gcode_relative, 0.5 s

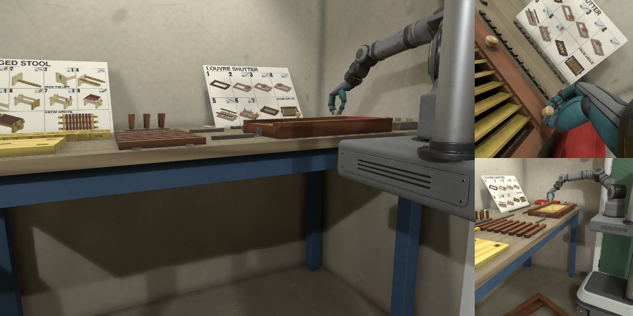R 632 -130 862, -3 4 -100, 96 27 -2, 8, tips 12 28 104, 18 53 105, 4 45 105. Base. Camera -389 582 893, 94 -29 -17, -30 -95 -2

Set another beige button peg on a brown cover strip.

G91 G1 X0.0 Y0.0 Z0.0 A0.0 B0.0 C0.0 S11.5
M100 (thumb) -0.9 -7.3 1.5
M100 (index) 0.7 6.4 1.2
M100 (middle) -0.1 2.9 0.2
